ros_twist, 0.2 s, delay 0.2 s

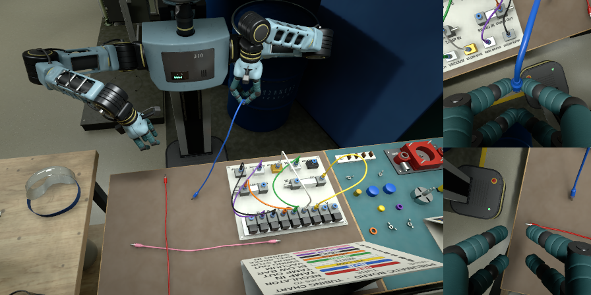R 413 -162 1081, -8 28 -96, 98 19 -3, 18, tips 19 -17 131, 19 17 131, -19 17 132, -19 -17 131. L 361 160 1186, 13 -5 -99, -35 -94 0, 5, tips 19 10 130, 19 -11 130, -19 -5 130, -19 5 130. Base. Camera 962 -31 1786, -56 12 -82, 16 99 3

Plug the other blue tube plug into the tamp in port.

right_twist: {linear: {x: 0.000, y: 0.000, z: 0.000}, angular: {x: 0.00, y: 0.00, z: 0.00}}
right_gripper: {position: 0.018}
right_thumb: {thumb_x: 0.000, thumb_y: 0.000, thumb_z: 0.000}
right_index: {index_x: 0.000, index_y: 0.000, index_z: 0.000}
right_middle: {middle_x: 0.000, middle_y: 0.000, middle_z: 0.000}
right_ring: {ring_x: 0.000, ring_y: 0.000, ring_z: 0.000}
left_twist: {linear: {x: -0.056, y: 0.016, z: 0.004}, angular: {x: 0.00, y: 0.00, z: 0.00}}
left_gripper: {position: 0.000}
left_thumb: {thumb_x: 0.000, thumb_y: 0.000, thumb_z: 0.000}
left_index: {index_x: 0.000, index_y: 0.000, index_z: 0.000}
left_middle: {middle_x: 0.000, middle_y: 0.000, middle_z: 0.000}
left_ring: {ring_x: 0.000, ring_y: 0.000, ring_z: 0.000}
cmd_vel: {linear: {x: 0.056, y: -0.017}, angular: {z: 0.00}}
